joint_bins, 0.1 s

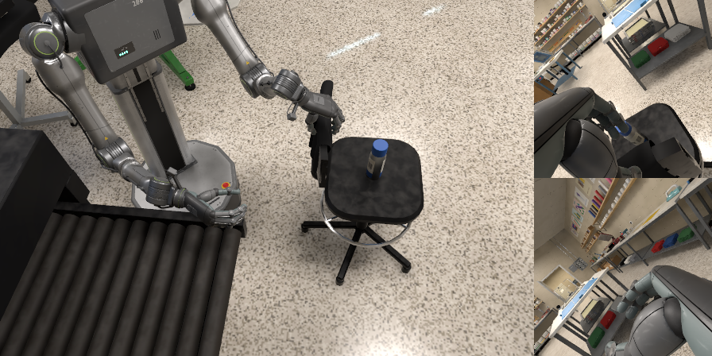R joints 23 1 90 48 -41 42, 759 -48 1049, 29 94 -17, 96 -29 0, 44, tips 18 25 148, 25 87 149, 5 87 149, -15 88 145, -33 90 130. L joints 35 11 99 -24 -110 44, 697 356 1016, 0 7 -100, -61 -79 -6, 52, tips 18 -21 148, 25 -91 149, 5 -90 149, -15 -92 145, -33 -94 130. Torso joints 839. Camera 1396 -335 2145, -48 30 -82, 61 79 -7

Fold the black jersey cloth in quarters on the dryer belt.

128 128 128 128 128 128 99 128 128 128 128 128 128 128 128 128 128 128 128 128 128 128 126 127 125 127 132 129 109 128 127 128 128 128 128 128 129 128 128 128 128 128 129 128 128
